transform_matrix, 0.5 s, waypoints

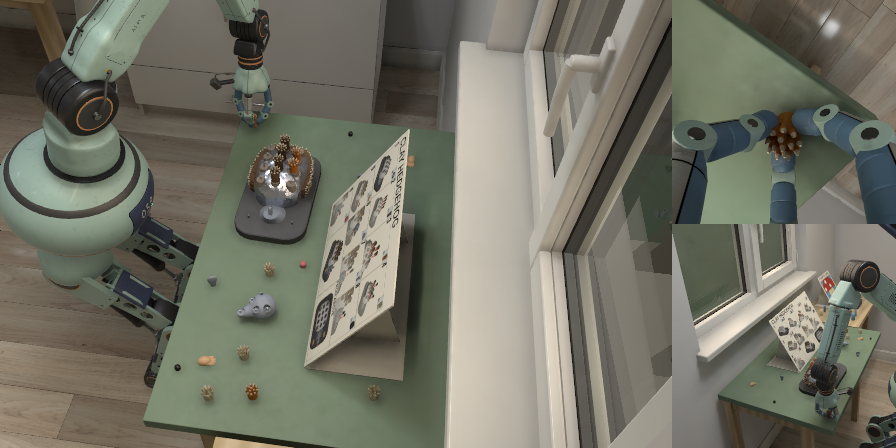R 229 292 24, 1 -24 -97, -3 97 -24, 13, tips 0 -13 145, 14 7 146, -13 7 146. Base. Camera 583 -963 1210, -7 62 -78, 99 13 2
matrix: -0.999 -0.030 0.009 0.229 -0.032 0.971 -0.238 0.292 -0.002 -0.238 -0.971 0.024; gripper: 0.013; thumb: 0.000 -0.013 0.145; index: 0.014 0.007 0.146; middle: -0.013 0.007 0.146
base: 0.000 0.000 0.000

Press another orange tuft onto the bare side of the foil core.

matrix: -0.999 -0.030 0.009 0.234 -0.032 0.971 -0.238 0.285 -0.001 -0.238 -0.971 0.101; gripper: 0.000; thumb: 0.000 0.001 0.138; index: -0.009 -0.005 0.131; middle: 0.010 -0.005 0.130
